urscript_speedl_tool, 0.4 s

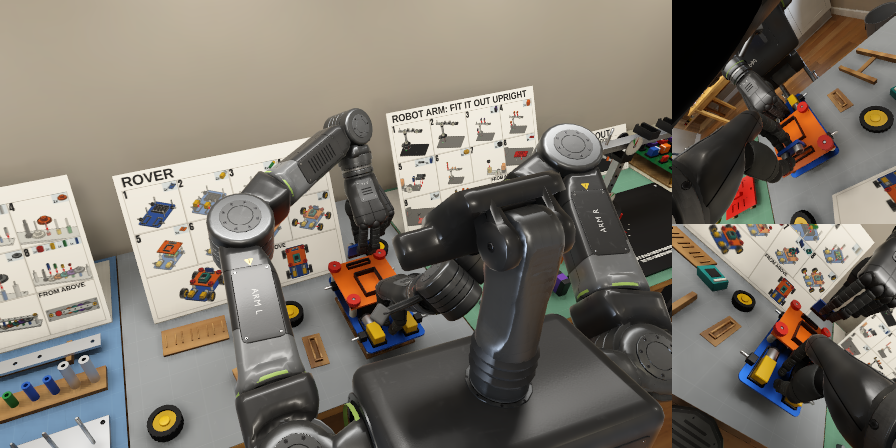R 102 693 540, -1 100 0, -44 -1 90, 0, tips 15 37 124, 16 57 126, 6 44 74, -9 40 67, -21 39 60. L 53 619 679, 2 100 5, -38 -3 92, 10, tips 16 -34 124, 24 -59 125, 6 -58 125, -10 -43 56, -22 -42 51. Base. Camera 758, 0 64 77, 100 0 0

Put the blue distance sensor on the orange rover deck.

speedl(in_tool([0.000, 0.000, 0.000, 0.00, 0.00, 0.00]), a=5) # right
rq_move(246) # right
set_thumb([0.000, -0.003, 0.000]) # right
set_index([0.000, 0.000, 0.000]) # right
set_middle([0.000, 0.000, 0.000]) # right
set_ring([0.000, 0.000, 0.000]) # right
set_little([0.000, 0.000, 0.000]) # right
speedl(in_tool([-0.007, 0.002, 0.031, 0.00, -0.01, 0.03]), a=5) # left
rq_move(255) # left
set_thumb([0.000, 0.000, 0.000]) # left
set_index([0.000, 0.000, 0.000]) # left
set_middle([0.000, 0.000, 0.000]) # left
set_ring([0.000, 0.000, 0.000]) # left
set_little([0.000, 0.000, 0.000]) # left
set_base([0.000, 0.000, 0.000])
